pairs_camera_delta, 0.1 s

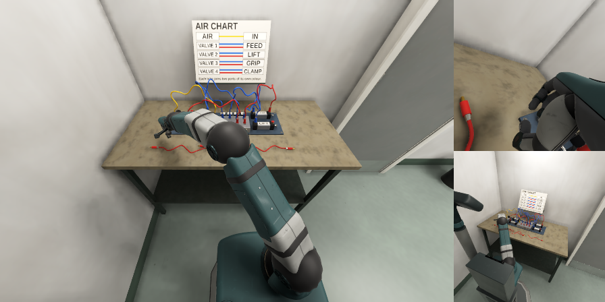R -330 -100 820, -22 50 84, -55 -77 32, 12, tips 18 28 106, 18 66 108, 6 43 74. Base. Head 0 49. Camera 1473, 0 -66 -75

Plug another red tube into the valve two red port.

position x=-25 y=+20 z=-6 rotation rx=-11.1 ry=-1.2 rz=+14.5 grip=+1 thumb thumb_x=+0 thumb_y=-1 thumb_z=+1 index index_x=+0 index_y=-1 index_z=+0 middle middle_x=+0 middle_y=+0 middle_z=+0 | base forward=+0 left=+0 turn_left=+0.0 | head pan=-0.1 tilt=+0.0
